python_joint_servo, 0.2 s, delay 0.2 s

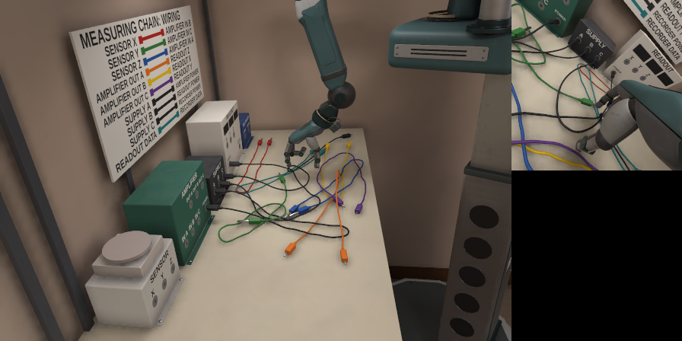R joints -26 73 125 -56 0, 390 176 57, 0 0 -100, 90 43 0, 47, tips 15 4 125, 15 88 126, 6 43 75. Torso joints 848. Base. Camera -243 1036 567, 62 -65 -44, -75 -66 -9
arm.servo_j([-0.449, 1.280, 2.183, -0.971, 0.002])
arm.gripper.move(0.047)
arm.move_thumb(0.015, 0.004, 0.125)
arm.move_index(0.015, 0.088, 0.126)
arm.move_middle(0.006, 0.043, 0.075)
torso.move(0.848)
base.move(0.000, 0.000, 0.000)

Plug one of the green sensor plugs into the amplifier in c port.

arm.servo_j([-0.450, 1.280, 2.183, -0.971, 0.003])
arm.gripper.move(0.032)
arm.move_thumb(0.015, 0.012, 0.125)
arm.move_index(0.015, 0.079, 0.125)
arm.move_middle(0.006, 0.044, 0.075)
